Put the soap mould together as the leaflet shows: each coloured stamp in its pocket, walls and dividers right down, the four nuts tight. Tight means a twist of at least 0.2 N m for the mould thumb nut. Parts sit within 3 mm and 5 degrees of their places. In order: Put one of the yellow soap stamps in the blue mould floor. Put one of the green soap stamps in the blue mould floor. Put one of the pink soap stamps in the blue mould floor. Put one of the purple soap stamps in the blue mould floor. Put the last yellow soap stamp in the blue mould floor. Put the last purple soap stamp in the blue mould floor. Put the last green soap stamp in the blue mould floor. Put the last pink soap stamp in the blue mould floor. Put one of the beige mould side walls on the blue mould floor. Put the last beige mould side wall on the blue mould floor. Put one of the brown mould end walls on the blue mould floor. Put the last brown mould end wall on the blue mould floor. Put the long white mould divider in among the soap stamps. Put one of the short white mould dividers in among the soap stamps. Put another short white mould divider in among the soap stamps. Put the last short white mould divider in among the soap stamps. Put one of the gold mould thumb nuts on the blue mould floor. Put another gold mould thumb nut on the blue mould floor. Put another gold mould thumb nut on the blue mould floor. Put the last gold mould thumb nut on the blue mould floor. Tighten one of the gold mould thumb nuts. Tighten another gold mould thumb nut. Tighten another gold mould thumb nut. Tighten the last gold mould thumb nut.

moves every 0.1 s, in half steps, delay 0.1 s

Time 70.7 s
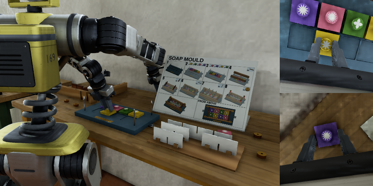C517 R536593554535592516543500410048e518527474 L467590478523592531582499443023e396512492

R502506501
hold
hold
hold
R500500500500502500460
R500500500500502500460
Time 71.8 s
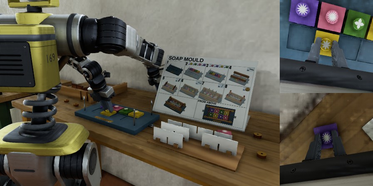C517 R536594554535592516543500410024e517528474 L467590478522592532582500443023e396513492

R500470500
R500478500
hold
R499498502
hold
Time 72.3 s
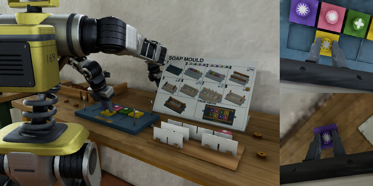C517 R537588554535592517543500409023e519526474 L467590478522592532582500443023e396513492

hold
R485492488e519494490 L500502500500500500514
R468482476e535490479 L500502500500500500513
R451468459
R437460445 L498500499
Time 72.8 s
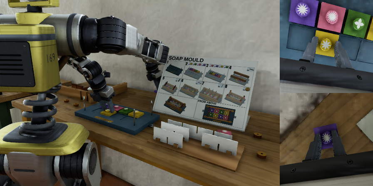C517 R533586552535592517543500410023e523524472 L467590478522592532582500443036e396513492

R430454434 L498486499
R430452430 L500468500
R434452425 L500446500
R439452422 L500430500
R450454422e525484479 L500422500
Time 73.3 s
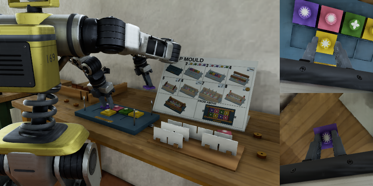C517 R516575535535592517543501410023e533522464 L467584478522592532582500443036e395509492

R461458426e522482480 L500426500
R475470442 L500442500
R485482458 L502460501
R491486467 L502480501
R493484466 L500494500
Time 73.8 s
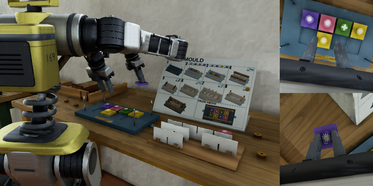C517 R506565518535592517543500410023e538519459 L467567478522592532582500443036e393500493

R489476449
R485472435e518484481
R486478439e516472485
R489490453e516472487
R494496476e507486494
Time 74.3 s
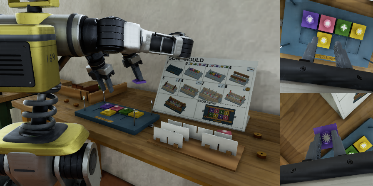C517 R503560505535592517543500410023e542516454 L467567477522592532582500443036e393499493

Re500494500
R500500500
hold
B500500499
B500500494
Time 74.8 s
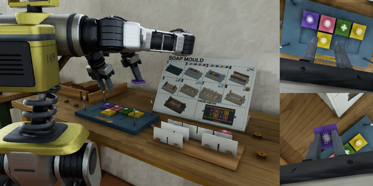C517 R502559502535592516543500410023e543514453 L467567478522592532582500443036e393499493

B500500483
B500500470
R503500499 L503500499 B500500458
B500500448
R501500498 B500500440
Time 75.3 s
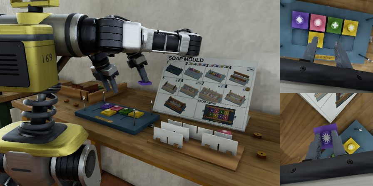C517 R513559492537592512531500405023e548514438 L476567472526592529575500433036e404499496

R501500498 B500500432
R501500498 B500500426
B500500423
B500500422
B500500422
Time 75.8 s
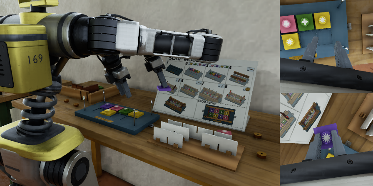C517 R532559468539592503508500400023e552514411 L490567457532592522556500417036e424499498

B500500424
B500500429
B500500436
B500500444
B500500454
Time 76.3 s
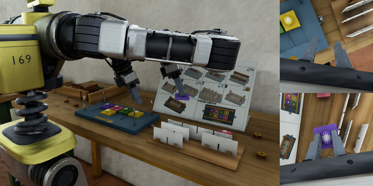C517 R544559438538592493481500402023e549514377 L502567439537592513533500406036e449499495

B500500465
R499500502 B500500477
B500500489
R499500504 L499500502
hold
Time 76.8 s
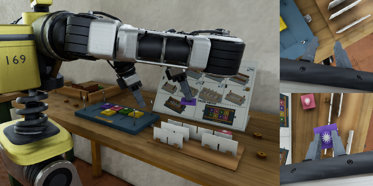C517 R547559426537592489472500404023e545514363 L504567431538592509524500403036e459499492

hold
hold
L491500518500496500500
L483502541500492500500
L471504566500486500500
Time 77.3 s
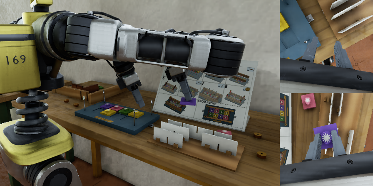C517 R547559427537592489472500404023e545514363 L503567434538592510526500403036e458499493

L463504584500482500500
L457504595500480500500
R497500501500498500500 L455506601500480500500
R484502509500492500500 L455506601500478500500
R467506520500484500500 L455504601502478501500
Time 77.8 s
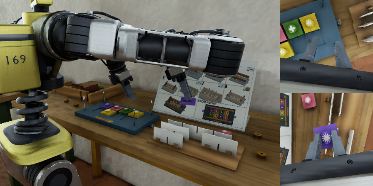C517 R546559427537592490473500404023e545514363 L493568458536592516542499409036e444498509

R446512536500472500500e504494536 L454504602502478501500
R430514545500462500500e503494550 L454506602499478502500
R417514551500456500500e500502564 L454506602500478500500
R412518553500454500500e498510570 L455506601502480501500
R411518557500452500500 L455504601502480501500
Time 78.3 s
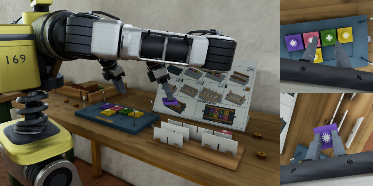C517 R529563438539592501504500400023e546514374 L481569485532592523559499419036e421497523

R409516556499452502500 L455504601500478500500
R410516554499454502500 L454504602500478500500
R410518554502454501500 L454504602500478500512
R410518554502454501500e474510576 L455504601500480500500
R410520554500454500500e470506576 L455506601501478503500
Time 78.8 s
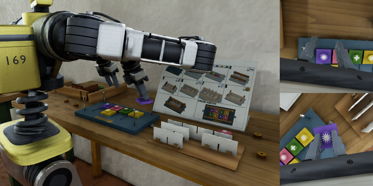C517 R505567453535592518546500411023e542518395 L470570512527592528573499432048e396498528

R410522554500454500500 L455506601501478503500
R413528551502454501500 L455504601500478500500
R420538545501458503500 L453504600500480500500
R432544539499466502500 L455504601500480500500
R457544525500478500500 L455504601502478501500e471498492
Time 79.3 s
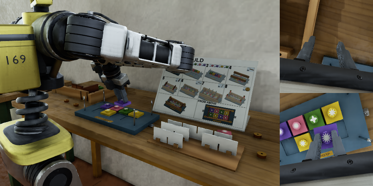C517 R483575466525592530577500436023e533522413 L458572539520592532585500447048e379500527

R481538510502490501500e488514509 L455504601502478501500
R495522502502496501500 L455504601502478501500
L453504600500478500500
L453506600500480500500
L455504601501480498500
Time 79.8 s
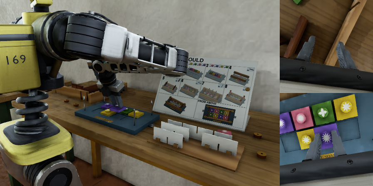C517 R479582469522592532582500442023e530525416 L446573566513592536594500465048e373500525

L455508599502478501500
L453512598502478501500
L457518593500480500500
L463524584500482500500
L475532557502488501500
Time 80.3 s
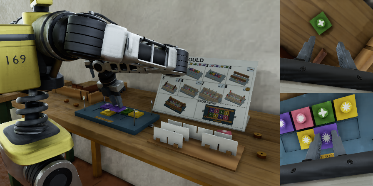C517 R479582469522592532582500442023e530525416 L434576592506592538599500484048e377503526

L487534529
L497520509
L499506502
hold
hold
R500514500 L502516505
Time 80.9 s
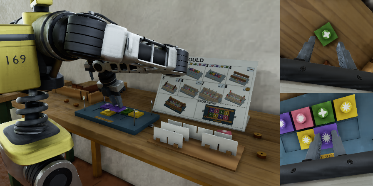C517 R479582469522592532582500442023e530525416 L432582598505592539599500487048e382506527

R500528500 L504532512
R500534500 L504546518
R500530500 L503550520500502500500
R500524500 L502544518
R500520500 L502532513
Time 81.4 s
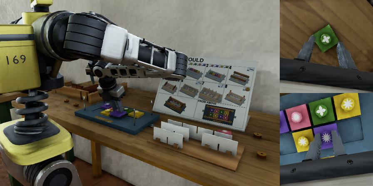C517 R479589469522592532582500442023e529529415 L432592601505592538599500487048e390513528

L502516507
L499506502
R500502500
L500500500500500500460
R500502500497500501500 L500500500500500500460
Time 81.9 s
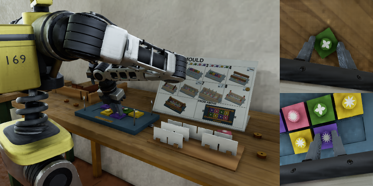C517 R479590469522592532582500442023e529530415 L433595603505592539599500486048e392515528

L500500500500500500464
hold
R500502500500500500500 L500500500
L500488500
L499476502
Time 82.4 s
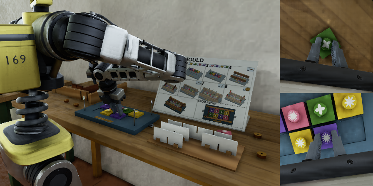C517 R479590469522592531582500442023e529530415 L433595603505592539599500486023e392515528

L499470502
L500472500
hold
L500494500
hold
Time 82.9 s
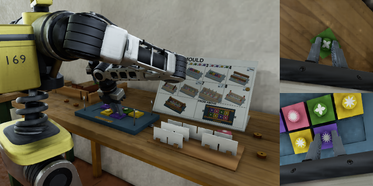C517 R479590469522592532582500442023e529530415 L432588603505592539599500487023e389511528

hold
R500502500500500500514 L501480498
R500502500500500500513 L502458490
L502442465500496500500e456456497
R500498500 L504440436500494500500
R503480499 L505452410500492500500
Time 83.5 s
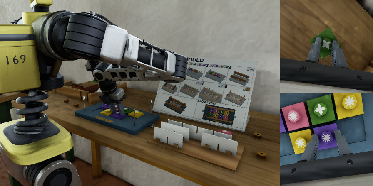C517 R479590469522592532582500442036e529530415 L433581600505592539599500487023e385506528

R510464497 L506470396498492499500
R543464486497496503500e536466466 L507486388498492499500
R581476472492492505500e558458430 L508496386498492499500
R602486465489492507500e562460408 L510500386500492500500
R606490462490492505500e551466402 L510500386499490502500
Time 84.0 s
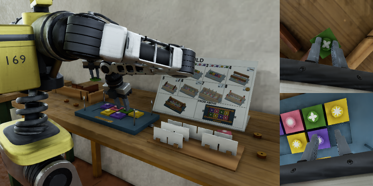C517 R488584466519594530583500445036e536524408 L434573573503592539600499494023e369501524

R606492462490492505500e543464401 L508502386497490501500
R607492463489492507500 L510502385498490499500
R607492463489492507500 L512502385500492500500
R607492463490492505512 L514500386499492502500
R607492463490492505500 L516502387497492501500e541494515
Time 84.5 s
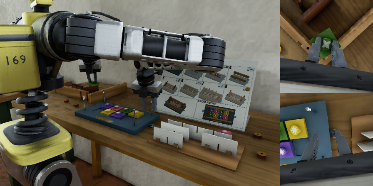C517 R516581455512597522587500451036e545515382 L436573543500592540600499502023e368501523

R607492463490492505500 L520502388498490499500e557494519
R607492463490490505500 L524502389500490500500e577494522
R607494463490490505500 L527502393500492500500e593500519
R608494461488492504500 L531500405500494500500e600502513
R608492461489492502500 L529500421497494501500e593500507
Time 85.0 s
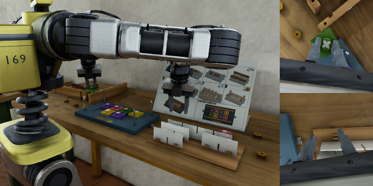C517 R547579444505599513591501459048e546510366 L442573511497592539599499511023e391501528

R607492463489490502500 L522500446497494501500e568504501
R607496463489490502500 L517500466e545504499
R602502465489492502500 L519502466500498500500e551506495
R595506467490492503500 L527504457500496500500
R569518474493494502500 L536516443500494500500
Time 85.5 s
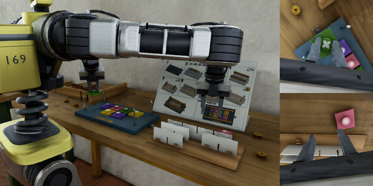C517 R573578435501600504594500465048e546509367 L447573499495592539599500514023e404501528

R542524485496496501500 L541528434
R519518494 L529536449500496500500
L514538473
L503526492
hold
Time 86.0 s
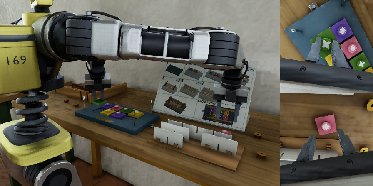C517 R583582431500600500595500468048e546512371 L455581485493592539598500518023e423509523

hold
hold
R500516500 L500512500
R499532502 L499526502
R501548503 L499532502
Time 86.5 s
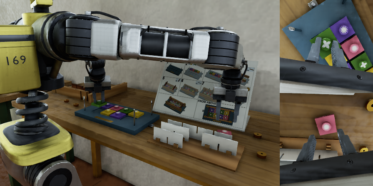C517 R583583431500600500595500468048e546512371 L455583486493592539598500518023e423510523

R502554501 L500530500501502498500
R500548500e497516514 L500526500
R500534500e498508510 L500520500
R502518501 L500510500
hold
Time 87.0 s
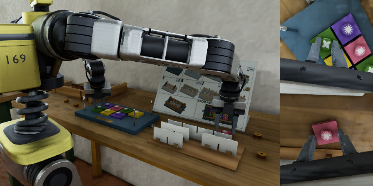C517 R583595431500600500595500468048e545517374 L455590486494592539598499518023e423514522

hold
hold
R500500500500500500460
R500500500500500500460
R500500500500500500460
R500500500500500500490
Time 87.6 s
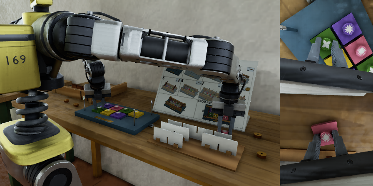C517 R583596431500600500595500468024e545517374 L455590486494592539598499517023e423514522

R500494500500500500490
R500482500500500500490
R500472500
R500468500
R500476500
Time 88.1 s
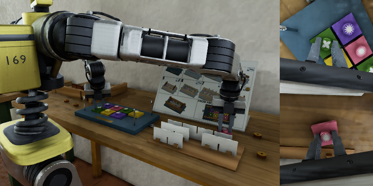C517 R583592431500600500595500468024e546516373 L455590486494592539598499517023e423514522

hold
hold
hold
R484498513500502500500 L500502500500500500515
R467494526500504500500 L500502500500500500513
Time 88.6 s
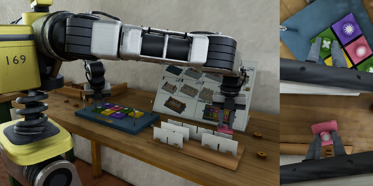C517 R583589431500600500595500468024e546515373 L455590486494592539598499518023e423514522

R444490541500506500500
R425490549500506500500 L500498500
R410488552500508500500e500490517 L500480500
R404486548500508500500e501490522 L497456501498498499500
R399486542499508502500e500492523 L490432511498486499500
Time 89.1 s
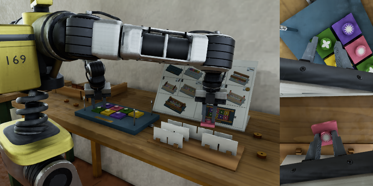C517 R568587442500600500593500463024e546513375 L455589486494592539598499518036e423513522

R397488537499510502500 L474422525498470499500
R396486534500510500500 L451434546494442498500
R395486530500510500500 L430458564491416497500
R393486525499510502500 L417476574491402495500
R392488520499508502500e495494537 L417484576494400493500
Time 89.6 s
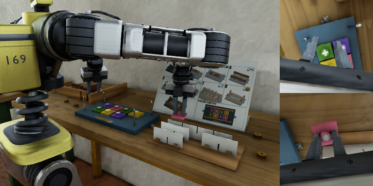C517 R538583453501600500589499454024e545513384 L443572497480594527578499562036e397504529

R392488516500508500500 L421490575494398493500
R393488514502510501500 L423492576496398492500e370496471
R393488514501510503500 L423492576499398491500
R393490514499510502500 L425490577500400489510
R395496513500508500500 L425492577502400490500
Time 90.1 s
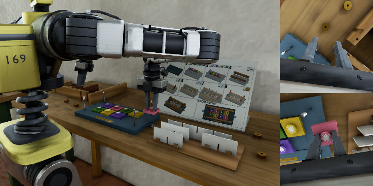C517 R512580457500600500585500448024e544512393 L425569515474597502505500600036e368504524

R404502512500508500500 L426492579503400491500
R431512509 L428492580507400492500
R459518506499504502500 L429490583508400495500
R482514502 L429490583508400495500
L429490585510400495500
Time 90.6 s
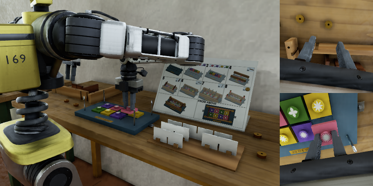C517 R491582460500600500582500443024e538516406 L405567537489599487423500563046e347505511

L424492585511398498500
L426492586511398500500e486506486
Re499494502 L426494586510400502500e496508494
L426494586509400503500
L427500584511404506500
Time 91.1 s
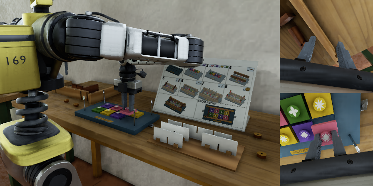C517 R490583460499600500582500443024e538516407 L386565560502600492403500475046e342506506

L431508577508412507500
L450518556506436507500
L473524533504462506500
R500500500 L490518516503484503500
hold
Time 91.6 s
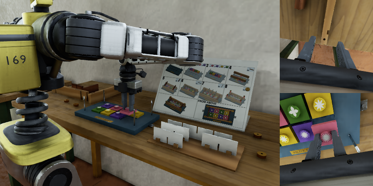C517 R490583460499600500582500443024e538516407 L371568577500600500442500419046e346506510

hold
hold
L500500500
hold
hold
R500514500501500498500 L515508488
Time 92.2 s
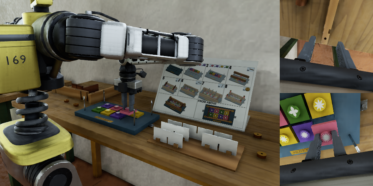C517 R490583460499600500582500443024e538516407 L371569577500600500442500418046e345506510

R499528502 L529516479
R499534502 L546524468
R500530500 L558530459
R500526500 L563532455
R500520500 L565532456
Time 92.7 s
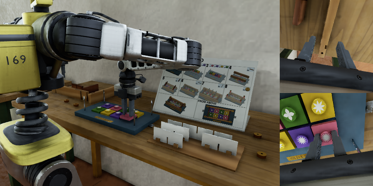C517 R490589460500600500582500443024e537519407 L381574570500600501442500418046e344506509

R502512501 L565534456
L560538458
L543544469
L526548482
L512546491
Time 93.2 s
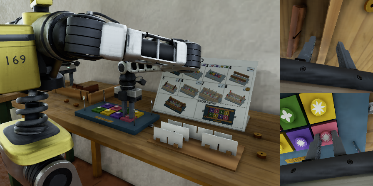C517 R490591460500600500582500443024e537520407 L395584559500600500442500418046e346506511

L503536499
L500520500
hold
L500500500
L499500502500500500460
L499500502500500500460
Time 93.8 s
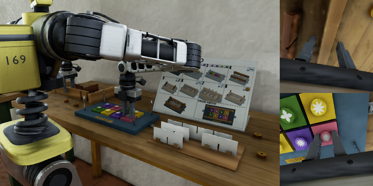C517 R490591460500600500582500443024e537520407 L396591559500600500442500418046e348507512

L500500500500500500460
L500500500500500500481
L500500500
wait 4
L500488500
L500476500
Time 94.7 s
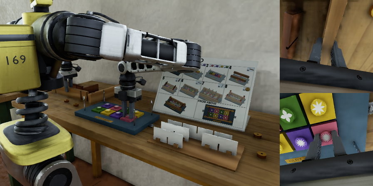C517 R490591460500600500582500443024e537520407 L396591559500600500442500418019e348507512

L502468501500500500500
L502468501
L500480500
hold
hold
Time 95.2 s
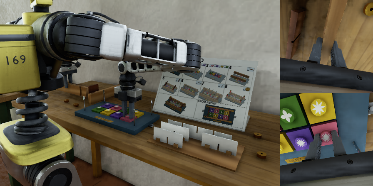C517 R490591460500600500582500443024e537520407 L396585559500600500442500418019e347507511

hold
R501502498500500500514 L503478499500502500500
R501502498500500500512 L507454494500508500500
L522436474500526500500
R500498500 L537434452500544500500
R500484500 L549446437500560500500
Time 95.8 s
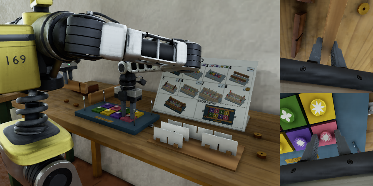C517 R490591460500600500582500443036e537520407 L398577556500600500435500424019e345506510

R503462499 L553464430499566502500
R512442490 L556478429497570501500
R523432477 L558484428498570499500
R545442459 L557488425498570499500
R564458442 L557490427500570500500
